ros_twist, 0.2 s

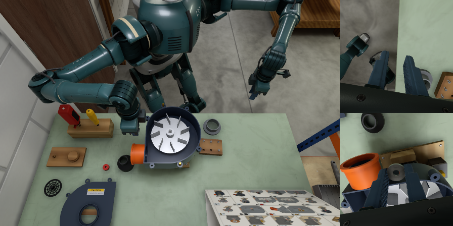R 303 -387 1013, 0 -1 -100, -77 63 0, 25. L 450 128 922, 0 0 -100, 64 -77 0, 24. Base. Camera 608 -474 1635, -39 31 -87, 63 77 -1

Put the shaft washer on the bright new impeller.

right_twist: {linear: {x: 0.144, y: 0.201, z: 0.026}, angular: {x: 0.00, y: 0.00, z: 0.00}}
right_gripper: {position: 0.016}
left_twist: {linear: {x: 0.000, y: 0.000, z: 0.000}, angular: {x: 0.00, y: 0.00, z: 0.00}}
left_gripper: {position: 0.024}
cmd_vel: {linear: {x: 0.000, y: 0.000}, angular: {z: 0.00}}
